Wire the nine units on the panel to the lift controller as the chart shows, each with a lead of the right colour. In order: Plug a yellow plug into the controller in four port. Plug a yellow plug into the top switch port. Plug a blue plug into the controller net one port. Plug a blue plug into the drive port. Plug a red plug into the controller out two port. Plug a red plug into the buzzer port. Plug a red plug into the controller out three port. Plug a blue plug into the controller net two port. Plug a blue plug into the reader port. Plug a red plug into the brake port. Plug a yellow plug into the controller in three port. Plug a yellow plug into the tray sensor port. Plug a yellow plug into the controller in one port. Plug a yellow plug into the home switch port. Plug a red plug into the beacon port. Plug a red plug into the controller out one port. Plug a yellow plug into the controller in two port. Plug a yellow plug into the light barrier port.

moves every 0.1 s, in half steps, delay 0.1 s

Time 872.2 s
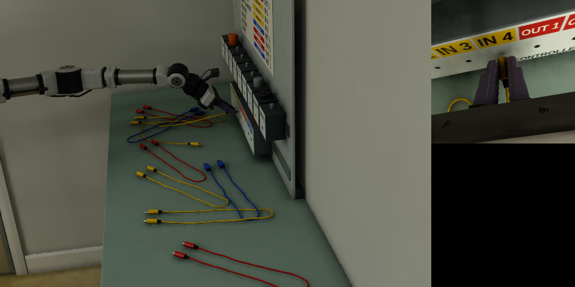C526 R502701728576564510513500401013e367662721

hold
hold
hold
R508500502
R514500504
R516500505
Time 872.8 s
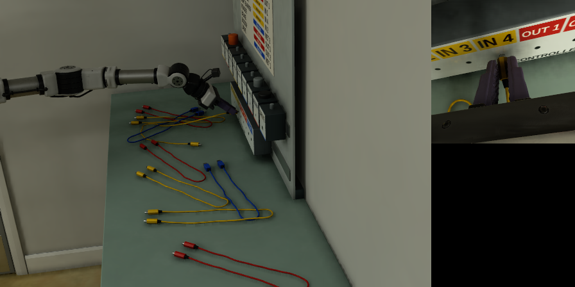C526 R503701728576565510513500401013e368662719

R518502504
hold
hold
R505500504
R500500504
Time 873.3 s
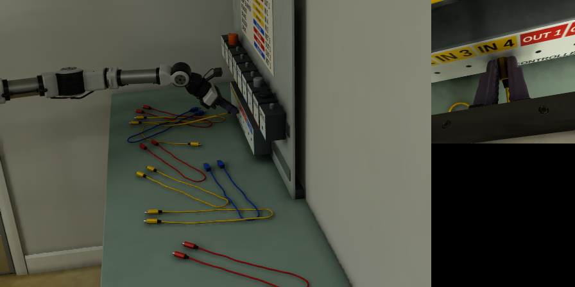C526 R504701728575565510513499401013e369661717

hold
hold
hold
R500500504500500500515
hold
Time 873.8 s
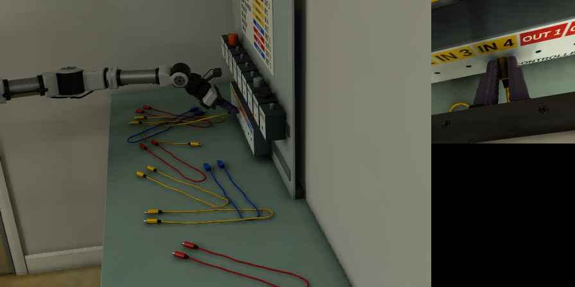C526 R504701728576564510513500401013e369662718

hold
hold
R500500500
hold
R495494498
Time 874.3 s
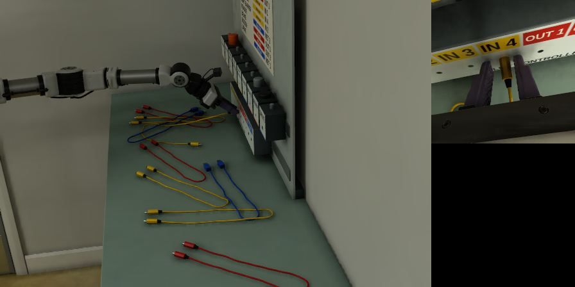C526 R504701729576564510513500401028e369662718

R483482498
R465468495
R446458485500502500500
R429464471500508500500
R415480451500518500500
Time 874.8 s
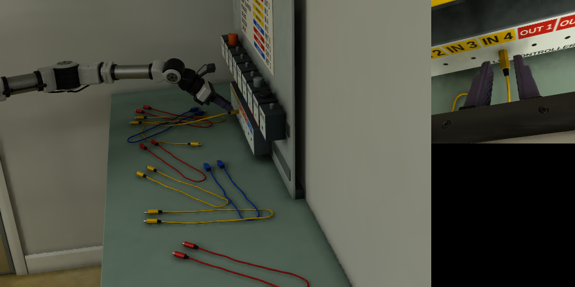C526 R495694726576564509512500401028e359658735

R409496432500528500500
R404504419498532501500
R405510416499534503500
R404520419499534503500
R419536433498528501500
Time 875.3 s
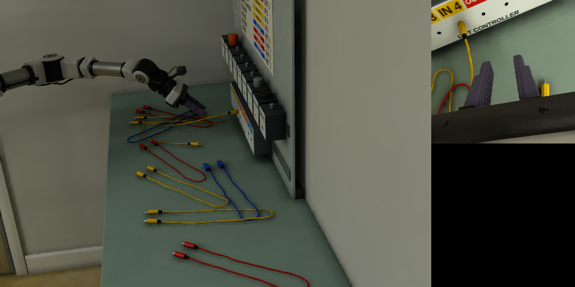C526 R472693708576564491488500401028e343660751

R445554455498520501500
R470556475500512500500
R487546489e493516504
R495526496e498506501
R500510500e502500499
